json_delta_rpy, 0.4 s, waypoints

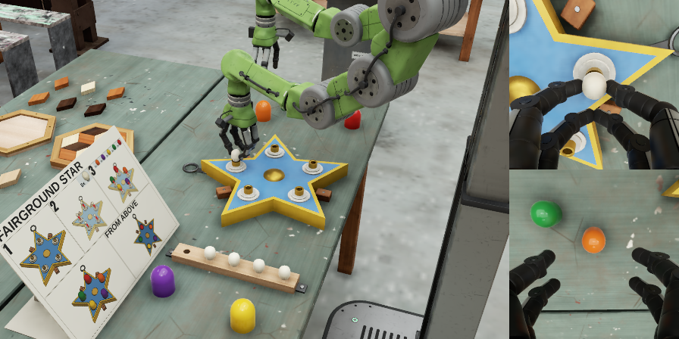R 559 -388 176, 0 0 -100, 0 100 0, 82, tips 18 -49 147, 18 49 147, -18 49 147, -18 -49 147. L 515 -51 87, 0 0 -100, 95 -32 0, 19, tips 18 17 146, 18 -18 146, -18 -5 145, -18 5 145. Base. Camera 30 1187 941, 28 -77 -57, -94 -34 0

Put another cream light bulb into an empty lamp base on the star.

{"right": {"position": {"x": 0.0, "y": -0.1, "z": 0.0}, "rotation": {"roll": -0.1, "pitch": -0.1, "yaw": 0.0}, "thumb": {"thumb_x": 0.0, "thumb_y": -0.2, "thumb_z": 0.0}, "index": {"index_x": 0.0, "index_y": 0.4, "index_z": 0.0}, "middle": {"middle_x": 0.0, "middle_y": 0.4, "middle_z": 0.0}, "ring": {"ring_x": 0.0, "ring_y": -0.4, "ring_z": 0.0}}, "left": {"position": {"x": -2.6, "y": 1.4, "z": 0.2}, "rotation": {"roll": 0.1, "pitch": 0.1, "yaw": -9.8}, "grip": 0.03, "thumb": {"thumb_x": 0.1, "thumb_y": -17.2, "thumb_z": -7.4}, "index": {"index_x": 0.0, "index_y": 25.3, "index_z": -11.4}, "middle": {"middle_x": 0.0, "middle_y": 23.3, "middle_z": -13.7}, "ring": {"ring_x": 0.0, "ring_y": -23.3, "ring_z": -13.6}}, "base": {"forward": -0.2, "left": 0.0, "turn_left": 0.0}}
